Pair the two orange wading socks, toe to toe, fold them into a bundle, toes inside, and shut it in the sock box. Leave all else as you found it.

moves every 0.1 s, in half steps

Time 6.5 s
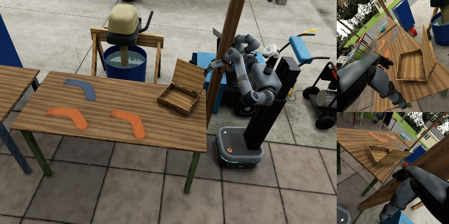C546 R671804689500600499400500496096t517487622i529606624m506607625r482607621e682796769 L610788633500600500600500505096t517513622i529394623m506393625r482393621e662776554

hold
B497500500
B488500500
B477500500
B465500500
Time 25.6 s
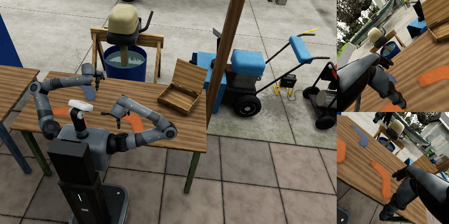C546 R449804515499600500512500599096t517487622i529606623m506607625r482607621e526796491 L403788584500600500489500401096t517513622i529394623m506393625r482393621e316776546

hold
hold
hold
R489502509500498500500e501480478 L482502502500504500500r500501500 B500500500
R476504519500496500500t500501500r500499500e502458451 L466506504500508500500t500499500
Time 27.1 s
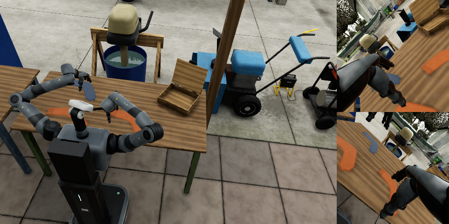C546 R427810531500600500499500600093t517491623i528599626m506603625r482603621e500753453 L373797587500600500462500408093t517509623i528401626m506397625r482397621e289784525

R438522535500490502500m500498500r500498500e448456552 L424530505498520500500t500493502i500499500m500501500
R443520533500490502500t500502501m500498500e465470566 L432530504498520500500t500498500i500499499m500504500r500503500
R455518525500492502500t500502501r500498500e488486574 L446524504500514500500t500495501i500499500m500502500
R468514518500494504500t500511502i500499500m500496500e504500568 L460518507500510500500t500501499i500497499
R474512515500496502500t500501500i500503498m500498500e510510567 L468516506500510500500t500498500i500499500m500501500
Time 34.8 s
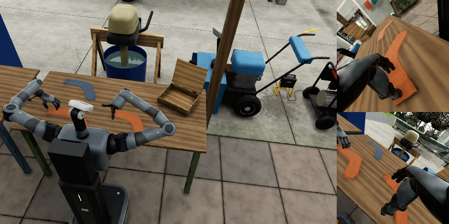C546 R430815541482598496489502599085t517496624i528598625m506597624r483598621e524796497 L298867594499600501400499498060t517492624i527415625m506414625r484414621e280798513

R476510485499488494500e491494525
R482508488500490496500e492496519
R489506491498494498500
hold
R498500498500498500500
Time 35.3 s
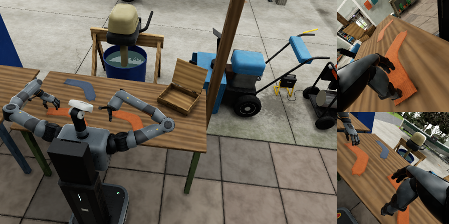C546 R426817538486599493481504598085t517496624i528598625m506597624r483598621e522795501 L298868594499600500400499498060t517492624i527415625m506414625r484414621e280797513

hold
R500500500
hold
hold
R496498504
R484498514498498504500
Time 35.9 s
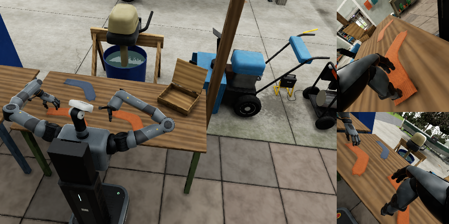C546 R426817538486599494481504598085t517496624i528598625m506597624r483598621e522795502 L298867594499600501400499498060t517492624i527415625m506414625r484414621e280797513

R467498524499494508500e486506534
R452498534499492512500e477504545
R435500544498490514500e465508562
R419508548497488512500e452506574
R403522548497486510500e439504580
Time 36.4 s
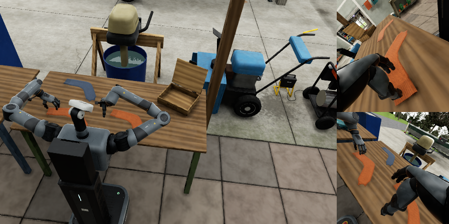C546 R410817548477597490472504596085t517496624i528598625m506597624r483598621e513797517 L298867594499600501400499498060t517492624i527415625m506414625r484414621e280797513

R389536547499484506500e427498581
R382550542500482502500e414492576
R381566532504482498500e405488569
R386578523507484491500e398484560
R397588516511484487500e397484550
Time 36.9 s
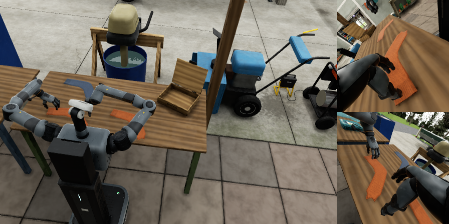C546 R379833558481597486457505590085t517496624i528598625m506597624r483598621e489794538 L298868594499600501400499498060t517492624i527415625m506414625r484414621e280797513

R411592512514484484500e402482538
R429586510516486484500e410478525
R448576506515488486500e423484515
R464560506513488488500e441488509
R478544505511492491500e458490505
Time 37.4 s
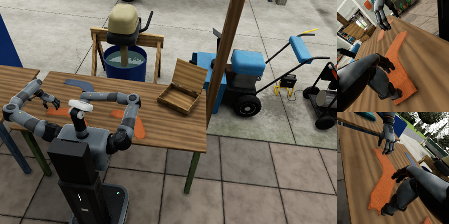C546 R362855561497600496445502584085t517496624i528598625m506597624r483598621e465790545 L297867594499600501400499498060t517492624i527415625m506414625r484414621e280797513

R488526503507496495500e476494501
R496510500
hold
hold
hold
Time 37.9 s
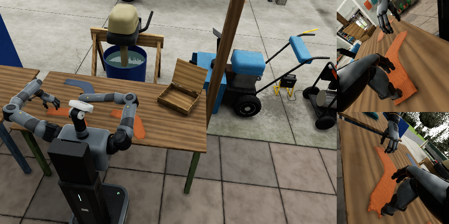C546 R361859562500600499444500583085t517496624i528598625m506597624r483598621e462789545 L298867594499600501400499498060t517492624i527415625m506414625r484414621e280798513

R500508500t500503500i500496500m500497500r500497500 L500504500
R500518502t500505500i499494500m500495500r500495500 L500506500
R500524502i499494500m500495500r500495500 L502508502500502498500
R498528500502500502500t500504500i499494500m500495500r500495500 L502510502
R498532500t500505500i500495500m500495500r500495500 L504512500500500498500
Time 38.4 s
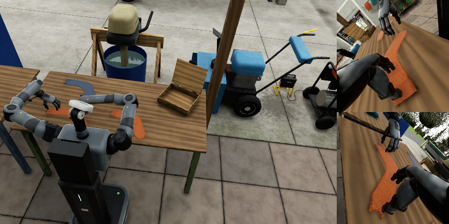C546 R360864562499600500444499583073t517501624i528591625m506592624r483592621e461792545 L298869595500600500400500498060t517492624i527415625m506414625r484414621e280799514

R498532502i500495500m500495500r500495500 L504512498
R498530502502500500500t500504500m500496500r500496500 L504512500500500498500
R500530502502500502500t500503500i500497500m500499500r500496500 L504510500
R500526502t500514500i499492500m500496500 L504508500
R498518500t499500500i500499500m500499500 L504506500
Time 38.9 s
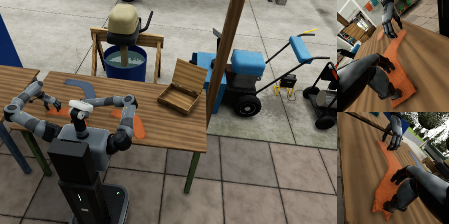C546 R360872563498600501444498583059t517509624i527583625m506586625r484586621e460796546 L299872594502600500400502498060t517492624i527415625m506414625r484414621e280800514

R498508500t500509500i500496500m500496500
R500502500t500496500i500504500m500501500
hold
Rm500501500
Ri500501500
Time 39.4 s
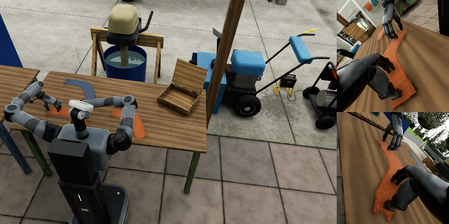C546 R360873563498600501444498583059t517509624i527585625m506585625r484585621e459796546 L299873594502600500400502498060t517492624i527415625m506414625r484414621e280800514

R500502500 L500502500
R500504500 L500506500
R500506500 L500508500
R500508500 L500506500
R500506500 L502506500
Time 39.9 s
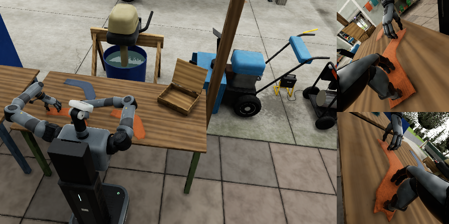C546 R360875563498600501444498583060t517509624i527585625m506585625r484585621e459797546 L299874595502600500400502498060t517492624i527415625m506414625r484414621e280801515

R500506500 L502506500
R500506500 L500506498
R500506500 L500506500
R500506500 L500506500
R502506500 L502506500
